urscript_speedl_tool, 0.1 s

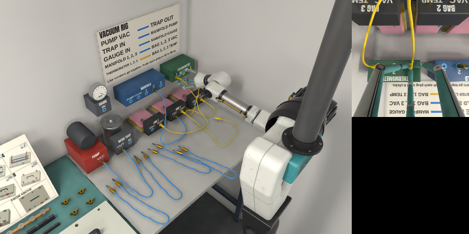R 23 907 1402, -64 38 66, -75 -46 -47, 6, tips 0 -8 198, 8 5 199, -9 6 198. Base. Camera 1101, 0 64 77, 100 0 0

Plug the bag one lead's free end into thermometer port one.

speedl(in_tool([-0.005, 0.002, 0.008, 0.00, 0.00, 0.00]), a=5)
rq_move(214)
set_thumb([0.000, 0.000, 0.000])
set_index([0.000, 0.000, 0.000])
set_middle([0.000, 0.000, 0.000])
set_base([0.000, 0.000, 0.00])
